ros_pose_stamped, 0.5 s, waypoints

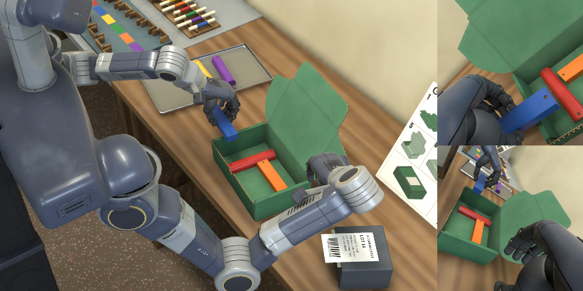R 492 -248 184, 10 24 -97, 36 90 26, 39, tips 15 20 124, 21 74 125, 4 74 126, -13 75 122, -27 77 110. L 484 121 110, 0 0 -100, -98 18 0, 25, tips 15 -28 124, 21 -68 125, 5 -68 125, -13 -68 122, -27 -65 109. Base. Camera -173 -942 1259, 37 61 -70, 84 -54 -3
right_pose: {position: {x: 0.4921, y: -0.2478, z: 0.1836}, orientation: {x: 0.186, y: 0.974, z: 0.126, w: 0.027}}
right_gripper: {position: 0.0395}
right_thumb: {thumb_x: 0.0149, thumb_y: 0.0196, thumb_z: 0.1239}
right_index: {index_x: 0.0214, index_y: 0.0739, index_z: 0.1251}
right_middle: {middle_x: 0.0036, middle_y: 0.0744, middle_z: 0.1256}
right_ring: {ring_x: -0.0128, ring_y: 0.0748, ring_z: 0.1215}
right_little: {little_x: -0.0273, little_y: 0.0768, little_z: 0.1095}
left_pose: {position: {x: 0.4840, y: 0.1214, z: 0.1102}, orientation: {x: -0.641, y: 0.767, z: 0.002, w: 0.000}}
left_gripper: {position: 0.0247}
left_thumb: {thumb_x: 0.0150, thumb_y: -0.0281, thumb_z: 0.1239}
left_index: {index_x: 0.0210, index_y: -0.0676, index_z: 0.1252}
left_middle: {middle_x: 0.0046, middle_y: -0.0680, middle_z: 0.1248}
left_ring: {ring_x: -0.0127, ring_y: -0.0678, ring_z: 0.1217}
left_little: {little_x: -0.0273, little_y: -0.0654, little_z: 0.1090}
base: {forward: 0.0000, left: 0.0000, turn_left: 0.000}

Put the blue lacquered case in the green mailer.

right_pose: {position: {x: 0.4920, y: -0.2477, z: 0.1835}, orientation: {x: 0.187, y: 0.974, z: 0.126, w: 0.026}}
right_gripper: {position: 0.0394}
right_thumb: {thumb_x: 0.0150, thumb_y: 0.0194, thumb_z: 0.1240}
right_index: {index_x: 0.0214, index_y: 0.0735, index_z: 0.1255}
right_middle: {middle_x: 0.0036, middle_y: 0.0745, middle_z: 0.1256}
left_pose: {position: {x: 0.4768, y: 0.0354, z: 0.1087}, orientation: {x: -0.644, y: 0.765, z: -0.002, w: 0.002}}
left_gripper: {position: 0.0102}
left_thumb: {thumb_x: 0.0159, thumb_y: -0.0484, thumb_z: 0.1170}
left_index: {index_x: 0.0209, index_y: -0.0570, index_z: 0.1226}
left_middle: {middle_x: 0.0048, middle_y: -0.0621, middle_z: 0.1229}
left_ring: {ring_x: -0.0118, ring_y: -0.0645, ring_z: 0.1206}
left_little: {little_x: -0.0275, little_y: -0.0657, little_z: 0.1094}
base: {forward: -0.0002, left: -0.0002, turn_left: 0.000}
